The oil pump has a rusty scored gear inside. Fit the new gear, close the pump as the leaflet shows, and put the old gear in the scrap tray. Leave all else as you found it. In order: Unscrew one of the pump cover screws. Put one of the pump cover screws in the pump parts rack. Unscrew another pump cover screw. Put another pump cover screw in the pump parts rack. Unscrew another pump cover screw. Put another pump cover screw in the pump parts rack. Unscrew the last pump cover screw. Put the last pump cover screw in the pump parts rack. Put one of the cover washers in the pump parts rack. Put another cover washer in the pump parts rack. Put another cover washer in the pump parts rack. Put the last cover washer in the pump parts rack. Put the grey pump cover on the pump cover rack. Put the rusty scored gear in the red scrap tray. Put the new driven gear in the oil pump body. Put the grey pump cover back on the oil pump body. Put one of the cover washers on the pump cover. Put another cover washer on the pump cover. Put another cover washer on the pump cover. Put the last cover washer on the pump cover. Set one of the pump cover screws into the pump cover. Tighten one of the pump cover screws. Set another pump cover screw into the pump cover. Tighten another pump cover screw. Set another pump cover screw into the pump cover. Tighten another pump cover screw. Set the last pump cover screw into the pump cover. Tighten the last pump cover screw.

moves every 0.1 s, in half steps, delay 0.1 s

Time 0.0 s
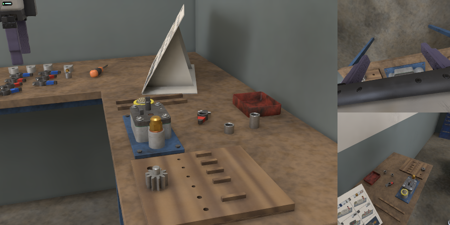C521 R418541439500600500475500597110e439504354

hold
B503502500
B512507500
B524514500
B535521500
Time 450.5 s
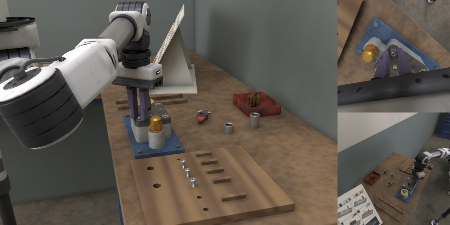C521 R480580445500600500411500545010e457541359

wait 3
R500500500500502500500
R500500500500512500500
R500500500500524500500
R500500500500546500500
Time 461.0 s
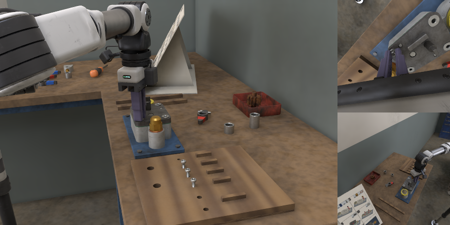C521 R479580445500600500536500593010e450523359

R499502502500608500500e491476504
R500500500500608500500e496488501
R500500500500608500500e501500498
R500502500500610500500e500498500
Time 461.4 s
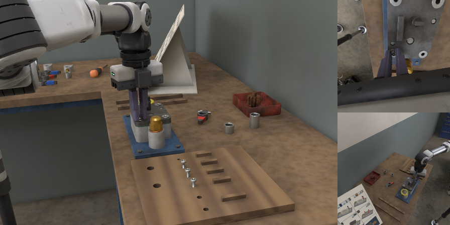C521 R479580445500600500592500540010e447516361

R499502502500610500500e505508497
R499502502500608500500e500498500
R499502502500608500500e502504499
R500502500500608500500e498494501
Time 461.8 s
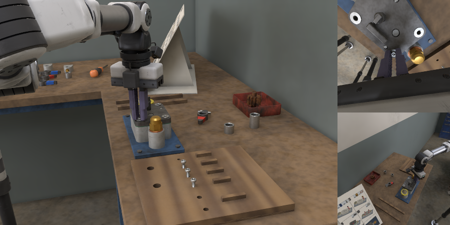C521 R479580445500600500593500462010e448516361

R500500500500608500500e500502500
R500500500500608500500e502506499
R499500502500608500500e504506499
R499502502500610500500e502500501
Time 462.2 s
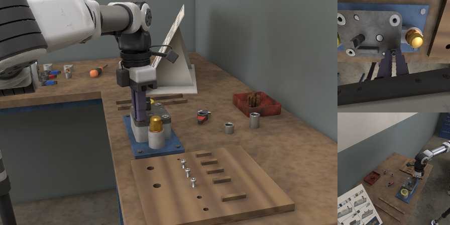C521 R479580445500600500529500404010e448516360

R500502500500610500500e500500500
R500502500500608500500e498498499
R500502500500608500500e498498499
R500502500500610500500e499496502
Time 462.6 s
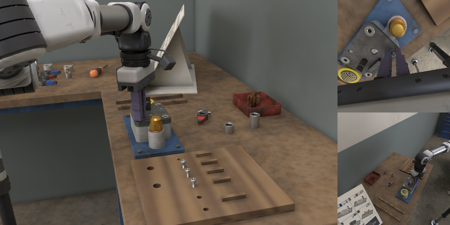C521 R479580445500600500462500408010e448516360

R502502501500604500500e502500501
R502502501500592500500e497488503
R500502500500574500500e490476506
R500502500500554500500e490476506
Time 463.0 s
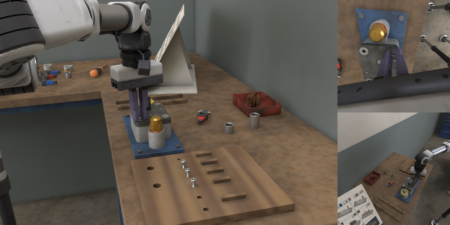C521 R480580445500600500408500460010e446513361

R500502500500532500500
hold
hold
R500502500500500500500
